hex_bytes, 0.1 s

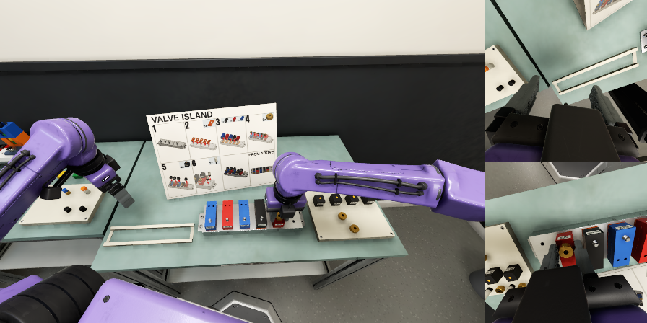R 109 523 245, 0 100 0, -100 0 -4, 31. L -359 458 282, 0 100 0, 84 0 -54, 92. Base. Head 14 49. Camera 606, 0 75 66, 100 0 0

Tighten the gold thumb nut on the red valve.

804802801804803577ACA800800800800800800061800800800800800
